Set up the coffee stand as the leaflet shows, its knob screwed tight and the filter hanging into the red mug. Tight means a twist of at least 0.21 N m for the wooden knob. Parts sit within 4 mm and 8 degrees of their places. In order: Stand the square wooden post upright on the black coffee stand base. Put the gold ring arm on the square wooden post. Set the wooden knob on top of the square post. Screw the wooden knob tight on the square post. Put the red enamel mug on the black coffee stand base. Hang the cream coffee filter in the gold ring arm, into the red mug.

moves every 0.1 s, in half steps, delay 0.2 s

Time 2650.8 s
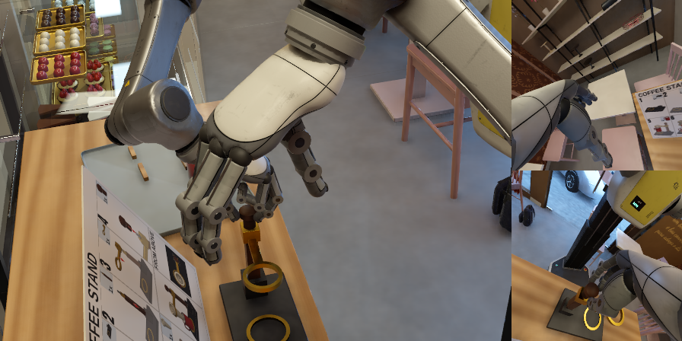C536 R483681471501600499600499507025t515529633i530573636m507567634r489547560e471602544 L491603374500600500583500556104t509510633i525388635m507387635r489387631e575600347

Rt499497500m500506500r500499506
Rr500499504
R504492499i499500500m500499500r500500503
R503472501r500500502
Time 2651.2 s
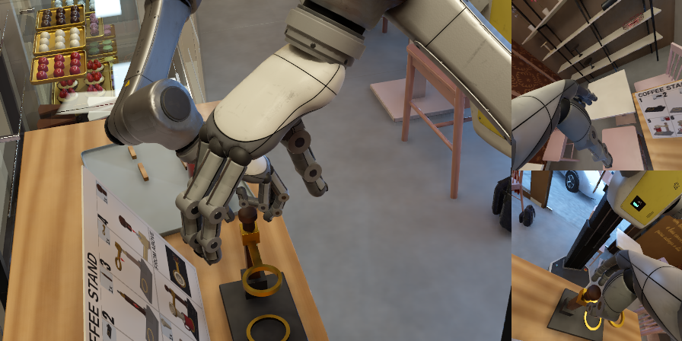C536 R483681471501600499600499507043t514521634i526580636m507581635r489544569e471602544 L491603374500600500583500556104t509510633i525388635m507387635r489387631e575600347

R503454501
R503450501
R504460499
R504478499
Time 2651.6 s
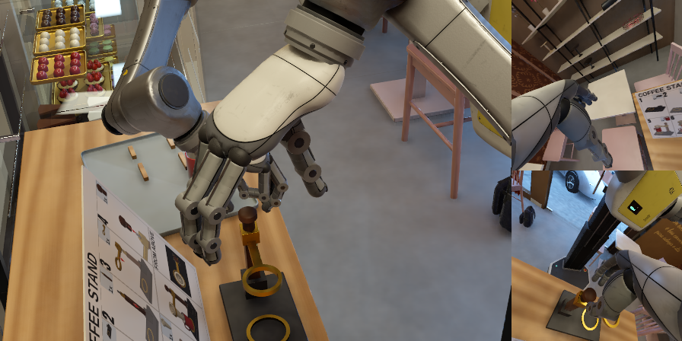C536 R483674471500600499600500507042t514522634i525580636m507580635r489544571e471599545 L491603374500600500583500556104t509510633i525388635m507387635r489387631e575600347

hold
R502498499
hold
R501498504502504499500t499497500i500503500m500503500
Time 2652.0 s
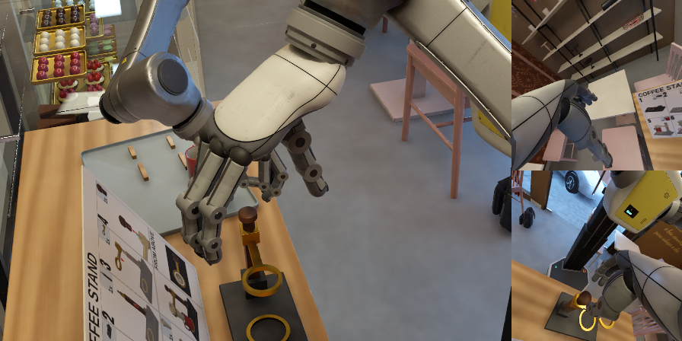C536 R483672471501600499600499507042t514522634i525580636m507580635r489544571e472598545 L491603374500600500583500556104t509510633i525388635m507387635r489387631e576600347

R495502518504512495500t499494500i500506500m500506500
R488506532504520492500t498491500i500509500m500509500
R483510546505528489500t498489500i500510500m500511500
R478512553507532488500t498489500i500511500m500511500
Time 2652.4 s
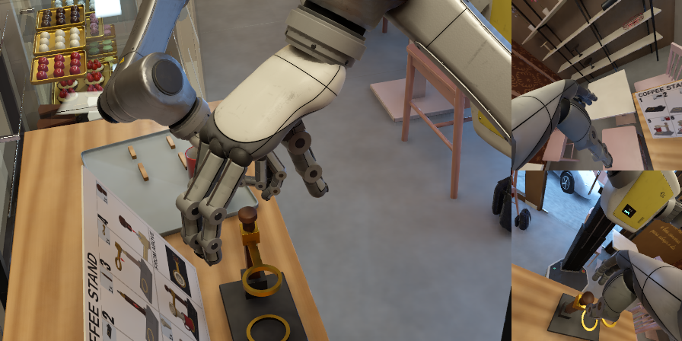C536 R481672474504600501600496499053t513516634i525586636m507586635r489544571e473598549 L491603374500600500583500556104t509510633i525388635m507387635r489387631e576600347

R478512556507534486500t498490500i500509500m500510500e514506542
R476514554507536486500i500506500
R478514553508536487500
R478514553508534487500
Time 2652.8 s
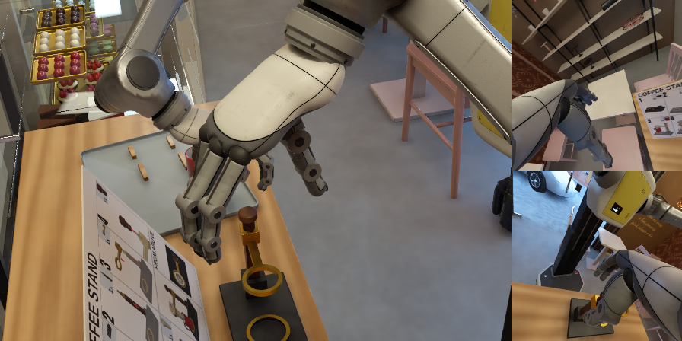C536 R477675485513599503597488478076t511505634i526597636m507597635r489544571e475599557 L491603375500600500583500556104t509510633i525388635m507387635r489387631e576600347

R478512553507534488500
R478512556508534487500
R478512556507534486500
R479514555507534486500
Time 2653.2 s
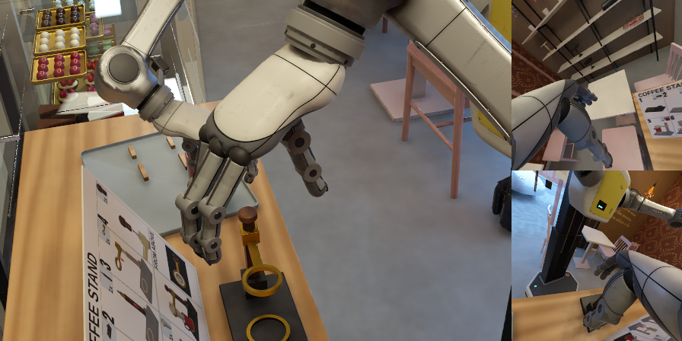C536 R472678497525597504585480451080t511503634i526598636m507599635r489544571e480601569 L491603375500600500583500556104t509510633i525388635m507387635r489387631e576600347

R479514555507534488500
R476512554507536488500
R478512553508536487500
R479512555508534487500
